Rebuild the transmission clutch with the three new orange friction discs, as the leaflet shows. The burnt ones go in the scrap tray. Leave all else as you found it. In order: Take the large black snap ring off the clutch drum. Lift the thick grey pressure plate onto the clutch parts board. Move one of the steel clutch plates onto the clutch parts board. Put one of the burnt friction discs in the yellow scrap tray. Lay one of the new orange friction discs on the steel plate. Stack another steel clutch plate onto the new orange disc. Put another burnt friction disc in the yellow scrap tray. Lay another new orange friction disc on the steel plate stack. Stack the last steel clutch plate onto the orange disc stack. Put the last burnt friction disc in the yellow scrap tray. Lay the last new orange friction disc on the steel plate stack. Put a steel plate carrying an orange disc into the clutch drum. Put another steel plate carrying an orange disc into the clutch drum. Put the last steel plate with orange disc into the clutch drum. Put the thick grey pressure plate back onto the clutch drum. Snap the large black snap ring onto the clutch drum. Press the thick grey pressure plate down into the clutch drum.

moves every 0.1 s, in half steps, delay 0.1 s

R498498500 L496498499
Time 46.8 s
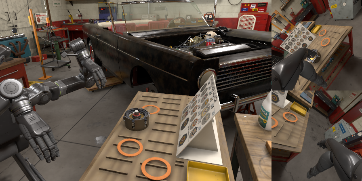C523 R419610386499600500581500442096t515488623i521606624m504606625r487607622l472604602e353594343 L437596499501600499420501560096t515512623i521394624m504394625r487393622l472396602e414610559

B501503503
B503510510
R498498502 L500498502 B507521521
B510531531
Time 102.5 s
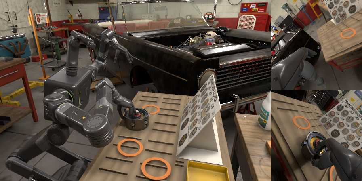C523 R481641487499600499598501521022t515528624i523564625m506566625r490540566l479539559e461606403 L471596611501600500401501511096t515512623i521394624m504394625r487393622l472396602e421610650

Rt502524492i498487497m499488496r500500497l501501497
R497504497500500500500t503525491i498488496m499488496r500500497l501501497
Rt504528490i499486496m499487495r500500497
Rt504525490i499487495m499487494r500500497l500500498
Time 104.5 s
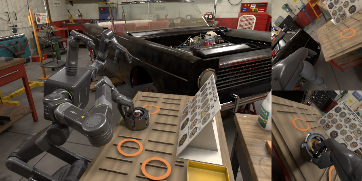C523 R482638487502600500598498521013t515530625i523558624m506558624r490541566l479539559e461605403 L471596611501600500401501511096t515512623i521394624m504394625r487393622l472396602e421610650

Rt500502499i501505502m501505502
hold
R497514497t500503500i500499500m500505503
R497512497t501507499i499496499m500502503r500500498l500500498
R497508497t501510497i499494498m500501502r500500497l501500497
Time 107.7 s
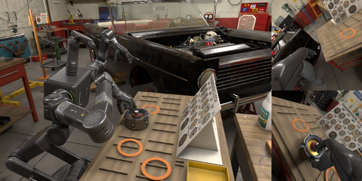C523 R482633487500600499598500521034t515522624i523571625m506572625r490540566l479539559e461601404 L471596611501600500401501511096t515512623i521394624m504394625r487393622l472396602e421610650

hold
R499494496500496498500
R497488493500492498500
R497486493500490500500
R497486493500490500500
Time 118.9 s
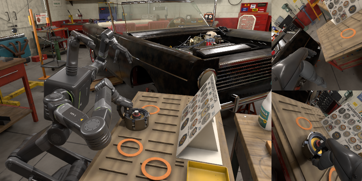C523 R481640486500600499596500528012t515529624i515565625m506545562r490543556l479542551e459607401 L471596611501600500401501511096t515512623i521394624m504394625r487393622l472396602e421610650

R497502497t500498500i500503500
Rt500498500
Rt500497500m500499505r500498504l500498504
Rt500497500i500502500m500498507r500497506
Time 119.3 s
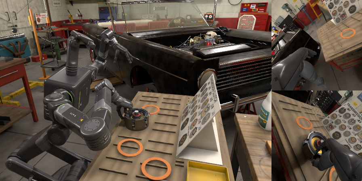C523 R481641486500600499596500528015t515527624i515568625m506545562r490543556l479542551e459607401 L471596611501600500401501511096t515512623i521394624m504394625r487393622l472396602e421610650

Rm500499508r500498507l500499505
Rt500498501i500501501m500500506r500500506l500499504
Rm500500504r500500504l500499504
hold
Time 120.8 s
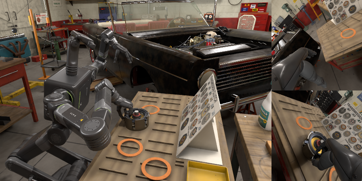C523 R481641486500600499596500528011t515529624i516565625m507544569r490540561l479539555e459608401 L471596611501600500401501511096t515512623i521394624m504394625r487393622l472396602e421610650

Rm500500497r500501497l500501498
Rt500511498i501489497m500500497
Rt501516496i502484495
Rt501517495i502483495m500501498r500501499l500501499
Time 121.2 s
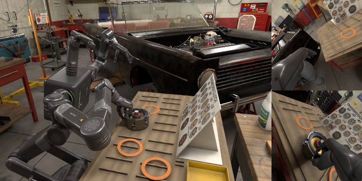C523 R481641486501600499596500528009t515530624i516564625m507544565r490541558l479540552e459607401 L471596611501600500401501511096t515512623i521394624m504394625r487393622l472396602e421610650

Rr500501499l500501499
Rt501514496i502485496m500501498l500501499
Ri502486496r499501499
Rt501513497i502488496
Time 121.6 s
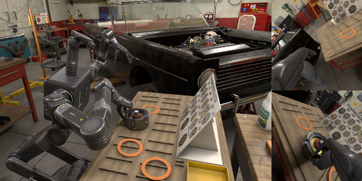C523 R481640486501600499596499528010t515529624i515563625m507545563r490542557l478542551e459607401 L471596611501600500401501511096t515512623i521394624m504394625r487393622l472396602e421610650

Rt501512497i502489497r500501499
Rt501512497r500501499
hold
Rt501511497i501490497
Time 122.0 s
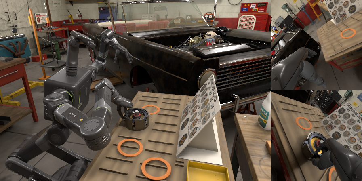C523 R481640486501600499596500528010t515529624i516564625m507545563r490543556l478542551e459607401 L471596611501600500401501511096t515512623i521394624m504394625r487393622l472396602e421610650

hold
Rt501511498
Rt501512497
Rt501514497i502488497
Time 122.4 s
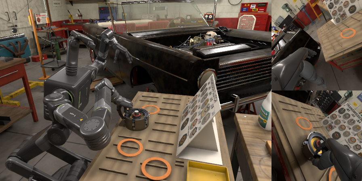C523 R481640486501600499596500528010t516529624i515564625m507545563r490543556l478542551e459607401 L471596611501600500401501511096t515512623i521394624m504394625r487393622l472396602e421610650

Rt501512497
hold
Rt500511497i501489497
Rt500510497i501490497
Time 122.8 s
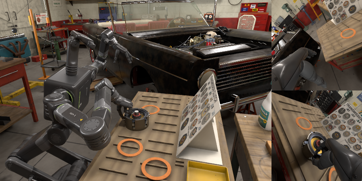C523 R481640486501600499596500528010t516530624i516563625m507545562r490543556l478542551e459607401 L471596611501600500401501511096t515512623i521394624m504394625r487393622l472396602e421610650

Rt500510498i501491498
Rt501509498i501492498
Rt501511497i501490497
Rt501509498i501491498
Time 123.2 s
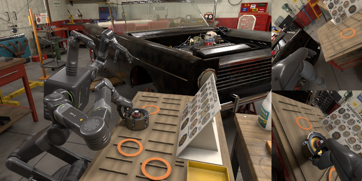C523 R481640486501600499596499528010t515529624i515564625m507545563r490543556l478542551e459607401 L471596611501600500401501511096t515512623i521394624m504394625r487393622l472396602e421610650

Ri501492498
Rt500509498i501491498
Rt500505499i500496499
R498502498t500500499i500501500
Rt500499500
R498500498t500498500i500502500
Rt500498500i500503500
Rt500497500i500504500
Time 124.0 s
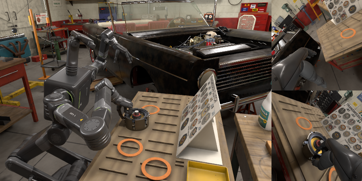C523 R481640486501600499596500528012t515528624i515565625m507545562r490543556l478542551e459607401 L471596611501600500401501511096t515512623i521394624m504394625r487393622l472396602e421610650

R498498500t500497500i500504500
R498498500i500504500
hold
Rt500498500i500500501m500499503r500499502l500499501
R498494498m500498507r501496504l500498504
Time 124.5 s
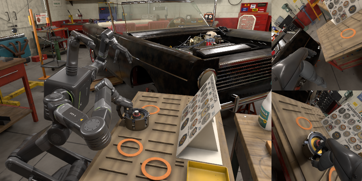C523 R481640486500600499596500528018t515525624i515570625m507545562r490543556l478542551e459607401 L471596611501600500401501511096t515512623i521394624m504394625r487393622l472396602e421610650

R498488498t500498500i500500501m500498507r500499505l500499503
R498480498m500500506r500499506l500499505
R498474500i500501500m500501504r500500505l501499504
R498472500m500500502r500499504l501499504
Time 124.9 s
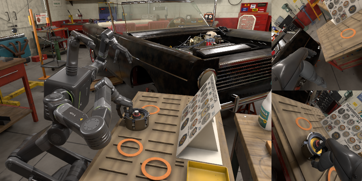C523 R481638486500600499596500528019t515523624i515571626m507543570r490541561l478540555e459606401 L471596610501600500401501511096t515512623i521394624m504394625r487393622l472396602e421610650

R498474500m499500502
R498480500m499500502r500500502
R498486498
hold
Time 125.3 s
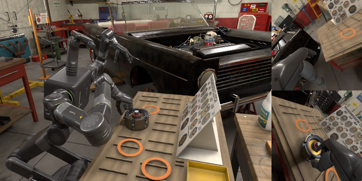C523 R481634486500600499596500528020t515523624i515571626m506543573r490540565l479539559e460603402 L471596611501600500401501511096t515512623i521394624m504394625r487393622l472396602e421610650

hold
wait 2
Li499500500m500508500r500503501
Li497500500m500530494r500525500l501510505
Li495500500m501552474r501555484l504540505
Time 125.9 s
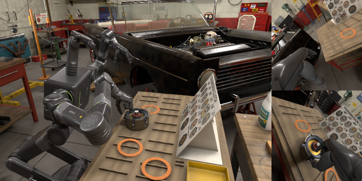C523 R481633486500600499596500528020t515523624i515572626m506543574r490540566l479539559e459603402 L471596611501600500401501511096t515512623i520394624m504400625r487396622l472396602e421610650

Li495500500m502550454r502558458l507562483
Lm502528458r502536448l506550456
Lm501508477r501511463l503522457
Lm500501492l500501478
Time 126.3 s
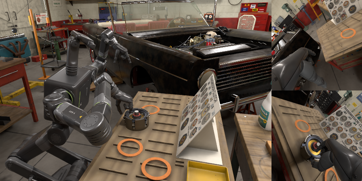C523 R481633486500600499596500528020t515523624i515572626m506543574r490540566l479539559e459603402 L471596611501600500401501511072t515512623i515395624m506456578r489460574l479462575e421610650

Lr500499497l500500494
Lr501500499l501500498
Ll501500498
Lr500500499l501500498
L500498498
L505500497497498497500l500500499
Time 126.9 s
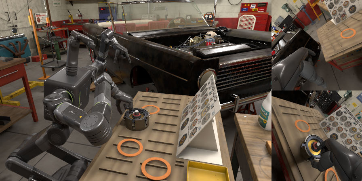C523 R481633486500600499596500528020t515523624i515572626m506543574r490540566l479539559e459603402 L471596611501600500401501511072t515512623i515395624m506456574r490460566l479462561e421610650

L511504496495496497500
L513506495495496497500
L518508492493496496500l500499499e507516497
L523508491491494494500
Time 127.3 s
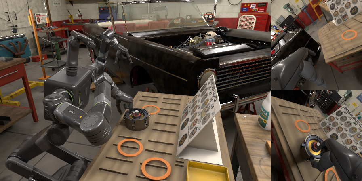C523 R481633486500600499596500528020t515523624i515572626m506543574r490540566l479539559e459603402 L473597610502600497400503509072t515512623i515395624m506456574r490460566l479462560e421612650

L527510490490494491500
L530512486490494491500e511526496
L535514483488496491500
L539512480486496491500e516530493
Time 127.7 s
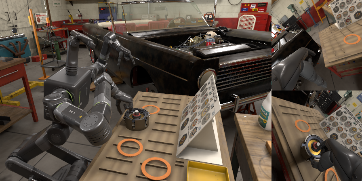C523 R481633486500600499596500528020t515523624i515572626m506543574r490540566l479539559e459602402 L479600608507599490400508505072t515512623i515395624m506456574r490460566l479461560e422616650

L543514475484496490500e518530492
L542510469484498488500e525532491
L546512461485500486500e527532490
L549508456485500484500e531530489
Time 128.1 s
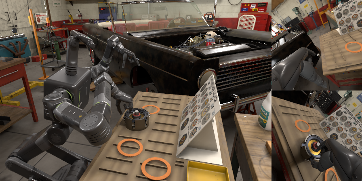C523 R481633486500600499596500528020t515523624i515572626m506543574r490540566l479539559e459603402 L488603603514597480401514501072t515512623i515395624m506456574r490460566l479461560e426621648

L549506448485502486500e536530486
L549504439483504486500e541528483
L547498431483508484500e546526480
L544498424485510484500e550526479
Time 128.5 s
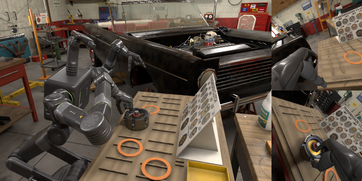C523 R481633486501600499596500528020t515523624i515572626m506543574r490540566l479539559e459602402 L499604593523592469403524501072t515512623i515395624m506456574r490460566l479461560e433626646

L540494417485510484500e553518475
L533494411484512488500e556514472
L526496405485514494500
L518500402488516499500
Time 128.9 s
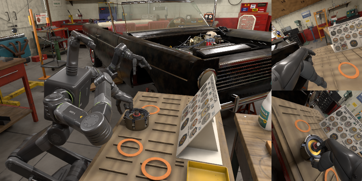C523 R481633486500600499596500528020t515523624i515572626m506543574r490540566l479539559e460602402 L508604576528586458406533505072t515512623i515395624m506456574r490460566l479461560e444629641

L512504402488516506500e563498465
L504506402491516510500e564490463
L500510403494514515500e564480461
L493512406498514516500e562474461
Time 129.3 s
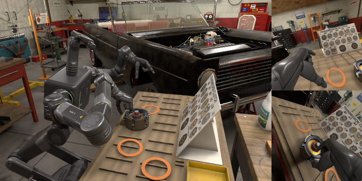C523 R481633486500600499596500528020t515523624i515572626m506543574r490540566l479539559e460603402 L511605556520584449406530513072t515512623i515395624m506456574r490460566l479461560e457628634

L490514411502512517500e558468460
L486514417507510516500e555464459
L484514425509508514500e548458460
L483516430511506513500e544456461
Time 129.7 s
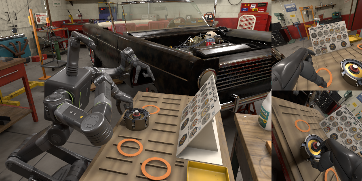C523 R481633486500600499596500528020t515523624i515572626m506543574r490540566l479539559e460603402 L509608538505586449404519522072t515512623i515395624m506456574r490460566l479461560e469622626

L483516441514504511500e539454464
L485516449515502507500e533454464
L485516458515502506500e528456467
L486514462515500506500e523456470
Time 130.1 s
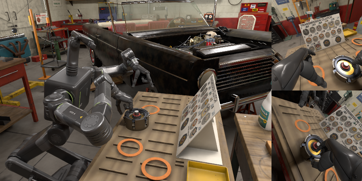C523 R481633486500600499596500528020t515523624i515572626m506543574r490540566l479539559e460603402 L506612525497591458404509526072t515512623i515395624m506456574r490460566l479461560e477613619

L488512471514498503500e518460473
L491510477514498503500e514462476
L493512484512498503500e513470480
L495508487510498500500
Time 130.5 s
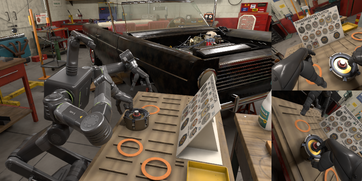C523 R481633486500600499596500528020t515523624i515572626m506543574r490540566l479539559e459602402 L504615520494594466404504526072t515512623i515395624m506456574r490460566l479461560e481604613

L496506491508498500500e507482487
L497500493
L497500497502500498500
hold
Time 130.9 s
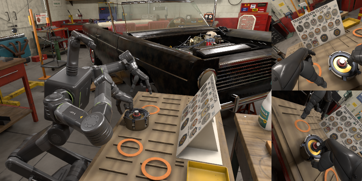C523 R481633486501600499596500528020t515523624i515572626m506543574r490540566l479539559e460602402 L503617517494596473403501525072t515512623i515395624m506456574r490460566l479461560e483600610

hold
hold
hold
hold
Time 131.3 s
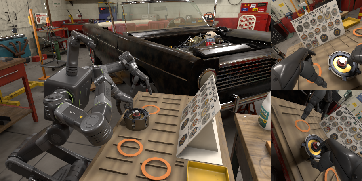C523 R481633486500600499596500528020t515523624i515572626m506543574r490540566l479539559e459602402 L503617517494596473403501525072t515512623i515395624m506456574r490460566l479461560e483600610

hold
L496496499
hold
L496496501
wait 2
L498498500
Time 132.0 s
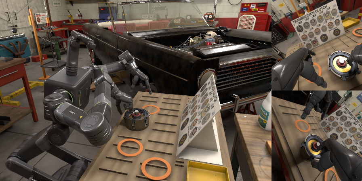C523 R481633486500600499596500528020t515523624i515572626m506543574r490540566l479539559e459602402 L503617517494596473403501525072t515512623i515395624m506456574r490460566l479461560e483600610

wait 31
R500498498502502500500i500498500 L498500500t500499500i500504501
R501496494504506501500t500504501i500494500 L498502498t500494502i500512502
R505494489506512499500 L497506495t500489501i500517501
R508492483508516500500t500504500 L495508493t500485501i500514501
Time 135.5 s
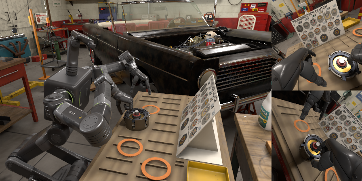C523 R481633485500600501597500526016t515524625i515568626m506543574r490540566l479539559e459603401 L503618517494596473403501525064t515509624i515404625m506456574r490460566l479461560e483600610

R509492477510518500500t500504499i500495499r500500499 L494510492i500511500
R512490474510520500500t500502500i500499500r499500500 L494512492t500490500i500512500
R512490474511522498500r499500500 L496512491t500489500i500511500
R512490474513524499500r500500501 L496514491t500489500i500512500e503500495
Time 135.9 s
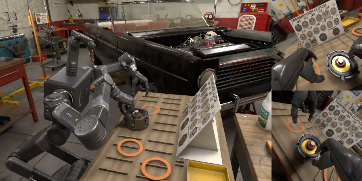C523 R484631481500600508599499513011t515528624i516565626m506543574r490540566l479539559e455604397 L502620515494596473403501525040t515493625i515421626m506456574r490460566l479461560e484601609

R510492474512524501500r501500500 L496514491t500490500i500512500
R510492474512522501500 L494514490t500491500i500506500
R512492474513522499500 L496512491t500491500i500505500
R514492474513522499500 L496514491t500493500i500502500
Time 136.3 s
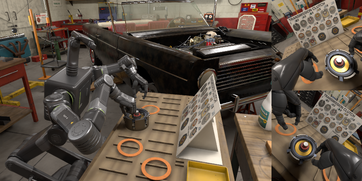C523 R487630476502599517600498496011t515528625i516565626m506543574r490540566l479539559e451605394 L502623513494596473403501525021t515480625i515432626m506456574r490460566l479461560e485602608

R514492476512522501500 L495514493t500497499i500507499r500500499l500500499
R511494480510522500500 L495514493t500498500i500502500r500500501l501500500
R510502484508518500500e486500491 L497520493t500499500i500501500r500500501
R508512492506514499500 L495524493t500494499i500504499m500500499r500500499l500500499
